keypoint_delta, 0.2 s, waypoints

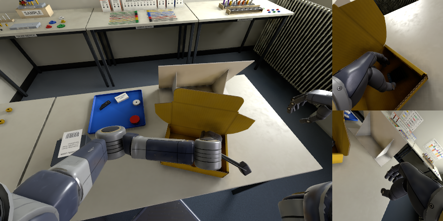R 475 409 301, -4 100 8, -42 -9 90, 32, tips 15 23 124, 21 70 125, 4 70 125, -12 71 122, -27 73 109. L 176 554 226, 0 100 0, -51 0 -86, 58, tips 15 -10 124, 24 -83 126, 6 -83 125, -10 -40 64, -22 -40 59. Base. Head 0 52. Camera 1460, 0 79 62, 100 0 0

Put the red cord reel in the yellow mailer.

R500500500499500504502501496t500500500m500500500r500499500l500499500 L494454502498499495502499503t500501500i500500500m500500500r500500502l500500500 B500500500 E501499
